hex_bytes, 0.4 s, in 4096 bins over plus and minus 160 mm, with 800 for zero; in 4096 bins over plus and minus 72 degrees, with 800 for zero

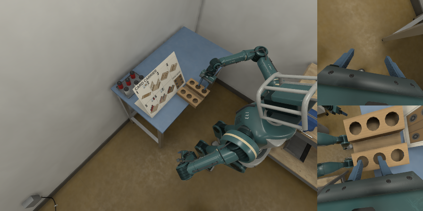R 322 1045 656, -23 94 -26, -75 0 67, 44. L 163 1446 164, -34 94 3, -6 -5 100, 90. Base. Camera 1975, -1 90 43, 100 2 0

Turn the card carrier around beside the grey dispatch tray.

76E7FBA1A7F87FE81BE448008008008008008002DE800800800
